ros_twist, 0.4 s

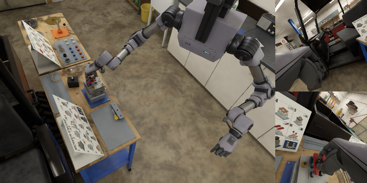R 428 -552 217, 0 0 -100, 60 -80 0, 1, tips 13 36 124, 21 58 124, 5 45 63, -12 42 56, -28 39 51. L 435 359 280, 32 -14 -94, -94 9 -34, 0, tips 21 -44 80, 20 -47 125, 5 -44 74, -11 -40 66, -27 -37 60. Base. Camera 1036 167 1256, -55 -30 -78, -57 81 9

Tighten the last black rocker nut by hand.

right_twist: {linear: {x: -0.002, y: 0.004, z: 0.000}, angular: {x: -0.01, y: 0.01, z: -0.96}}
right_gripper: {position: 0.000}
right_thumb: {thumb_x: 0.003, thumb_y: 0.001, thumb_z: 0.001}
right_index: {index_x: 0.000, index_y: 0.000, index_z: 0.000}
right_middle: {middle_x: 0.000, middle_y: 0.000, middle_z: 0.000}
right_ring: {ring_x: 0.000, ring_y: 0.000, ring_z: 0.000}
right_little: {little_x: -0.001, little_y: 0.002, little_z: 0.000}
left_twist: {linear: {x: 0.000, y: 0.000, z: 0.000}, angular: {x: 0.00, y: 0.00, z: 0.00}}
left_gripper: {position: 0.000}
left_thumb: {thumb_x: 0.000, thumb_y: 0.000, thumb_z: 0.000}
left_index: {index_x: 0.000, index_y: 0.000, index_z: 0.000}
left_middle: {middle_x: 0.000, middle_y: 0.000, middle_z: 0.000}
left_ring: {ring_x: 0.000, ring_y: 0.000, ring_z: 0.000}
left_little: {little_x: 0.000, little_y: 0.000, little_z: 0.000}
cmd_vel: {linear: {x: 0.000, y: 0.000}, angular: {z: 0.000}}
